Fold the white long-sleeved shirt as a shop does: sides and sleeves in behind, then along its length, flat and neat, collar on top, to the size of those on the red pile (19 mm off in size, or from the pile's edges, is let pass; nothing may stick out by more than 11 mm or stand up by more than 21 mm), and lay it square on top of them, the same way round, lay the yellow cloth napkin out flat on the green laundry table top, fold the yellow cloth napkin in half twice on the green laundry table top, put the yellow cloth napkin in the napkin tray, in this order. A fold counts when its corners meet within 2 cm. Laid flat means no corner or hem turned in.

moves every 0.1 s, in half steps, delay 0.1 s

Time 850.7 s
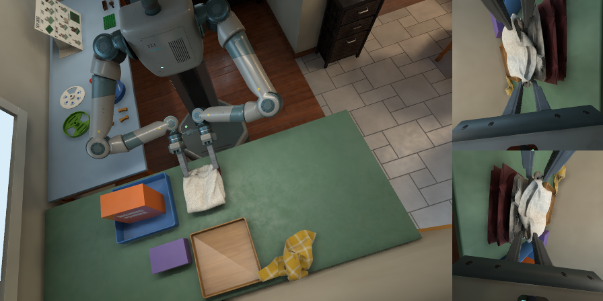C566 R402789337521550416512413452026e312738362 L439789345520550416488587548026e507735397

R495498532 L491494534
R495498530 L493494530500500500497
R495496528500500500497e504504502 L493496528
R495494528 L495496528
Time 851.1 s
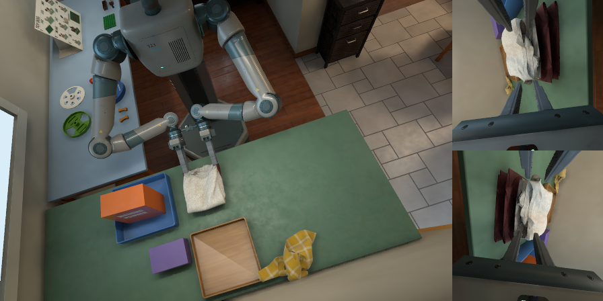C566 R401789342520550416512413451031e312740363 L437788351520550416488587548029e505736397

R495494526 L495496528
R495494526 L495498526
R495494520 L495498522
R495496514 L495498514
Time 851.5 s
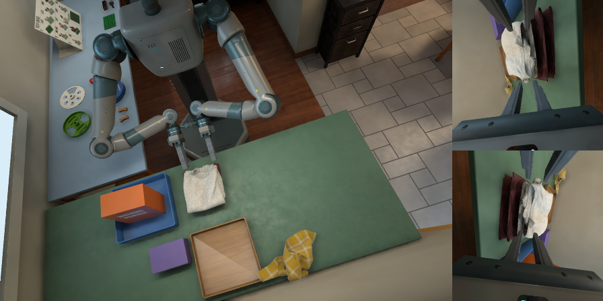C566 R400788346520550416512413451028e313741364 L436788355520550416488587548028e504738398

L498498508
hold
hold
hold
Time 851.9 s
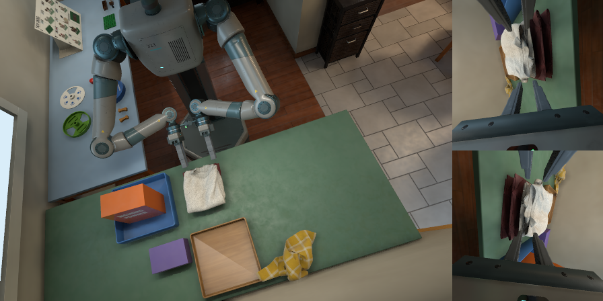C566 R400788348520550416512413451028e313742365 L436788357520550416488587548028e504739398

R500488506504500502506 L500488506504500502505
R498476510510500502509 L500478512510500502509
R497458516520500505500 L499458516520498505500
R495444518528500507510e501454472 L499446518528498507510e515460485
R495440514534500509500 L501440514534498509500
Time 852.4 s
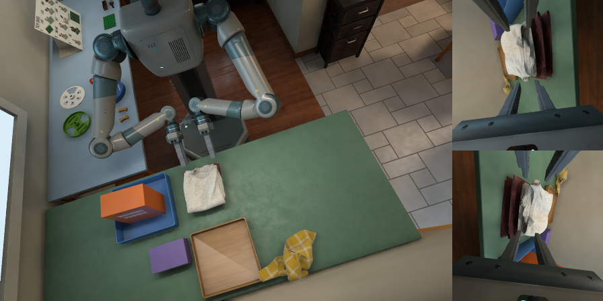C566 R399784349519555419513416447037e313740363 L436785358520555419487584553037e505737398

R494444506538500509513 L506446510538500509512
R492452492540500512500 L508452496540500510500
R491456480540500510512 L511456482540500510513
R489460464540500510500 L513460470540500510500
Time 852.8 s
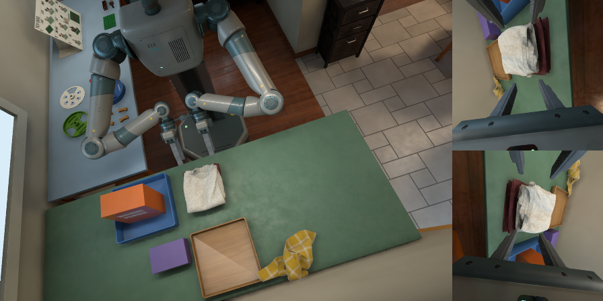C566 R398775350516572433517431430060e312730358 L436775359517572433482569570059e509729395

R486466453540500510513 L517462461538500509513
R486468445540500510500 L520468455538500509500
R486472443540500510512 L524472449540500510512
R490476446540500508500 L524476449540500512500
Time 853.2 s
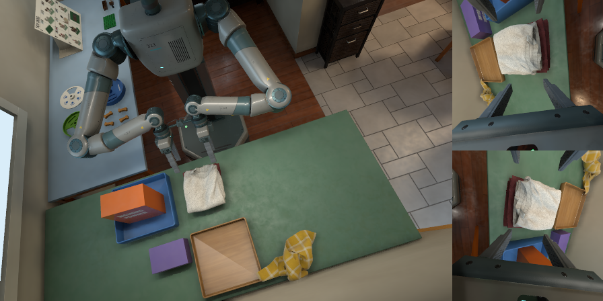C566 R396769342511587452521451416085e307718354 L439769353513587452479550584085e514719394

R492480448540500508513 L520480451540500512512
R496482448540500508500 L518482451538500511500
R500482446538500507511 L516484451538500511512
R502484442538500509500 L516486447536500509500
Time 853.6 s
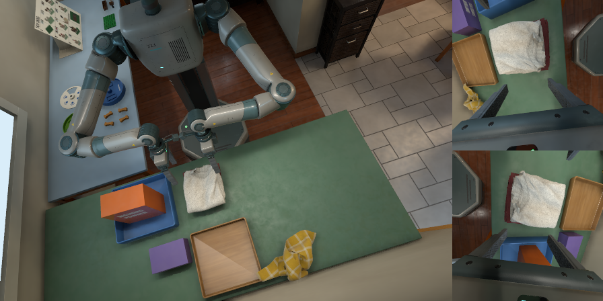C566 R395766332506596474523474406110e306709352 L443766344507596474477527594109e516712393

R502486444534500509504 L516490449534500509504
R502490454528500507500 L512492458528500507500
R501492470518500505500 L507492472518500505500
R501496486 L503494486508500502500
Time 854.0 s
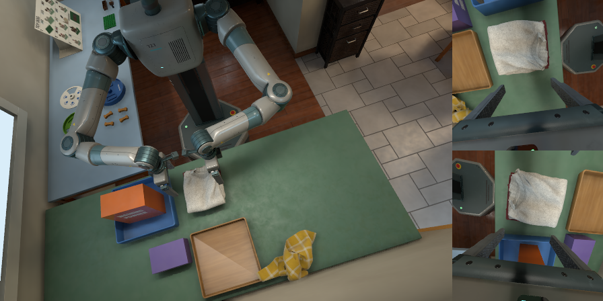C566 R395764322501600496524496403125e313705349 L446764334501600496476504597125e511708389

R500496496502500500500
L500498502
hold
L500500502500500500500
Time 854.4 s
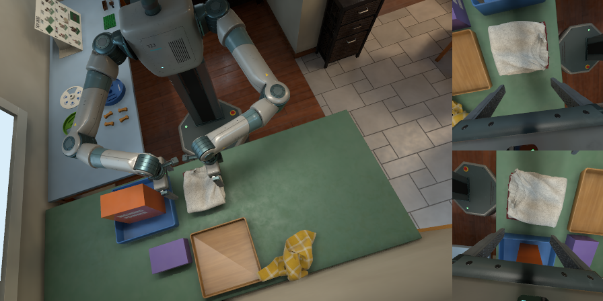C566 R395763320500600500524500403125e315705349 L446764332500600500476500597125e510707388

hold
hold
R504504508500500500490 L498502508500500500490
R507512516500500500464 L493510514500500500464
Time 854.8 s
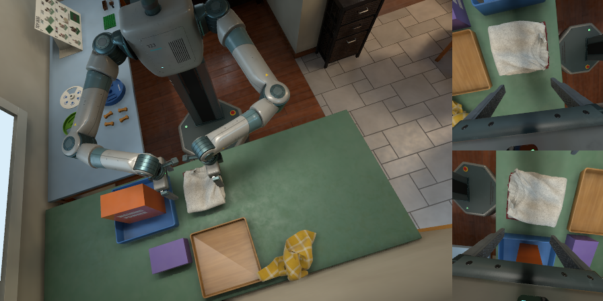C566 R395764320500600500524500403125e315705349 L446764332500600500476500597125e510708388

R513524529 L485522523
R516534541500502500471 L479534531500500500470
R518542549 L471542537
R518548553500502500470e510528504 L469548537500500500470
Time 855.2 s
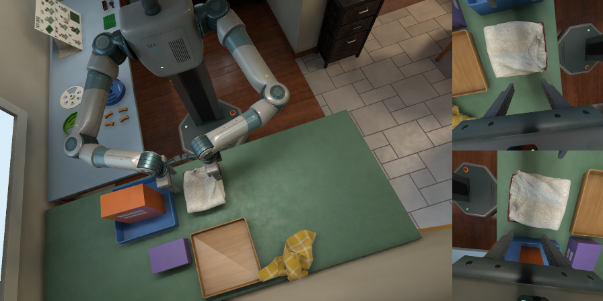C566 R397767324500600500524500403061e316707349 L444768335500600500476500597060e509710388

R518556549 L467552533
R516562545500500500482 L471556529500500500483
R515562537 L475560525
R511562530500500500494 L479560521500500500493
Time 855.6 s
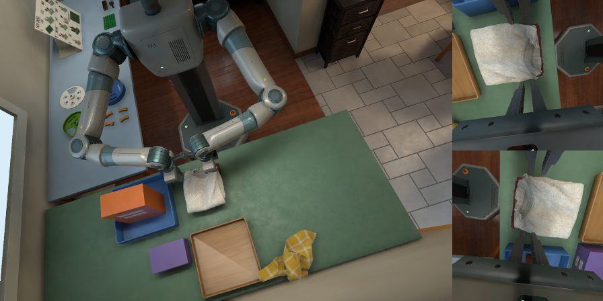C566 R400777332500600500523500403014e317713350 L438777341500600500476500597014e507716389

R509560524 L483562521e492532508
R507558520500500500495 L487562520498500500495
R505548516 L491552516
R504536510 L496536510
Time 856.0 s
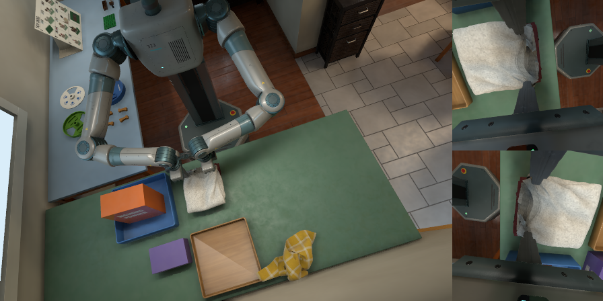C566 R401788336500600500523500403000e318720352 L435788344501600500476500597000e506722391

R500518504 L498518504
R500508502
hold
hold
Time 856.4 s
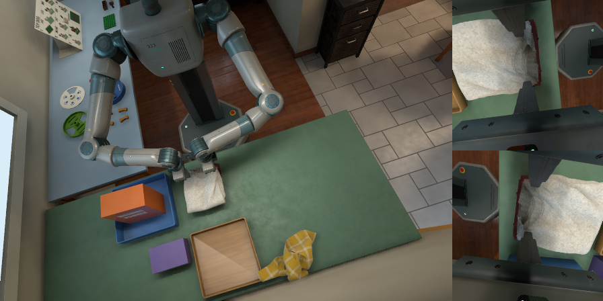C566 R402793337500600500523500403000e318722353 L434793345500600499476501597000e506725392

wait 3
R500504502 L500506502
R500512502 L500512502
R500518502 L500518504
R500518502 L500518502
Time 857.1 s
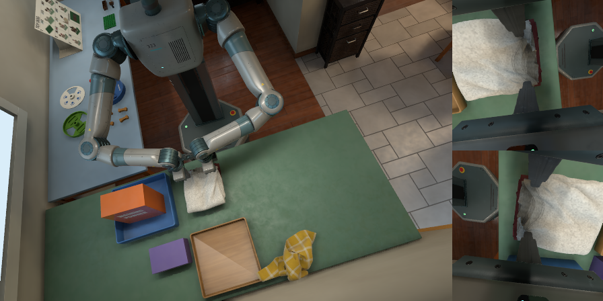C566 R402794337500600500523500403000e318723353 L434794345500600499476501597000e505726392

R500514502 L500514502
R500510502 L500506502
R498506502
R498504502
